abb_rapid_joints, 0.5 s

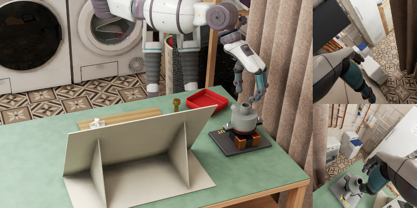R joints 95 18 -76 75 61 -62 24, 865 101 197, 0 0 -100, 83 56 0, 42, tips 21 27 153, 34 89 154, 9 89 154. L joints 35 46 37 87 49 -95 -27, 572 775 199, 0 0 -100, -100 0 0, 119, tips 21 13 152, 30 -130 154, 6 -130 154. Torso joints 514. Camera 2231 -368 1035, -84 11 -53, 12 99 2
T_ROB_R: MoveAbsJ [95.3,17.5,-76.0,75.0,61.1,-62.1,24.0], vmax, fine, tool0;
T_ROB_R: g_MoveTo 41.8;
T_ROB_R: Set_thumb [21.0,26.9,153.4];
T_ROB_R: Set_index [33.5,89.4,154.4];
T_ROB_R: Set_middle [8.7,88.8,154.4];
T_ROB_L: MoveAbsJ [34.5,46.1,36.8,86.9,48.9,-95.1,-27.1], vmax, fine, tool0;
T_ROB_L: g_MoveTo 119.0;
T_ROB_L: Set_thumb [21.4,13.5,151.9];
T_ROB_L: Set_index [30.0,-129.6,153.6];
T_ROB_L: Set_middle [5.8,-130.1,154.5];
Set_torso [514.1];

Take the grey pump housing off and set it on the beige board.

T_ROB_R: MoveAbsJ [93.0,17.5,-77.1,74.5,59.6,-59.7,24.2], vmax, fine, tool0;
T_ROB_R: g_MoveTo 34.2;
T_ROB_R: Set_thumb [22.1,35.3,152.4];
T_ROB_R: Set_index [33.5,87.3,154.3];
T_ROB_R: Set_middle [8.7,85.7,154.4];
T_ROB_L: MoveAbsJ [34.4,46.1,36.8,86.9,48.9,-95.0,-27.1], vmax, fine, tool0;
